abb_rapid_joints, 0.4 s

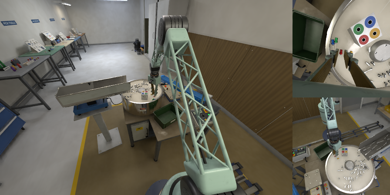R joints 8 53 84 -5 40 58, 929 -145 55, 3 -6 -100, 88 47 0, 26. Torso joints 155. Camera 62 188 769, 74 -20 -64, -26 -97 0
MoveAbsJ [8.0,53.3,84.4,-4.8,40.0,57.6], vmax, fine, tool0;
g_MoveTo 26.0;
Set_torso [155.1];

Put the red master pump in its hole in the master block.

MoveAbsJ [8.1,54.8,85.0,-5.0,38.0,57.4], vmax, fine, tool0;
